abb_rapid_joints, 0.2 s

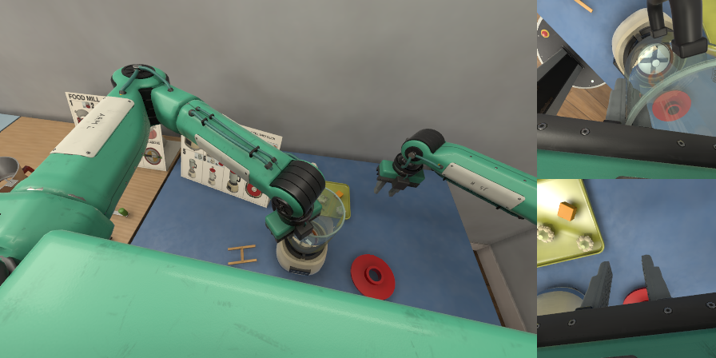R joints 65 52 -80 102 -107 83 -128, 563 -290 981, 0 0 -100, -4 -100 0, 36. L joints 86 17 -98 133 77 -85 -19, 323 -4 1076, 4 -4 -100, 69 -72 6, 4. Torso joints 788. Base. Head 12 54. Camera 128 12 1568, 57 12 -82, 20 -98 0
T_ROB_R: MoveAbsJ [64.7,52.4,-79.9,102.3,-107.1,83.3,-127.9], vmax, fine, tool0;
T_ROB_R: g_MoveTo 36.2;
T_ROB_L: MoveAbsJ [85.6,16.5,-98.1,132.5,77.3,-84.9,-19.3], vmax, fine, tool0;
T_ROB_L: g_MoveTo 4.0;
Set_torso [787.6];
Set_base [0.0,0.0,0.0];
Set_head [11.5,54.5];

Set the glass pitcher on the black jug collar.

T_ROB_R: MoveAbsJ [64.7,52.4,-79.9,102.4,-107.2,83.4,-127.9], vmax, fine, tool0;
T_ROB_L: MoveAbsJ [85.7,16.8,-98.1,132.1,78.4,-85.0,-21.6], vmax, fine, tool0;
T_ROB_L: g_MoveTo 0.0;
Set_base [0.0,0.1,0.0];
Set_head [11.7,54.5];
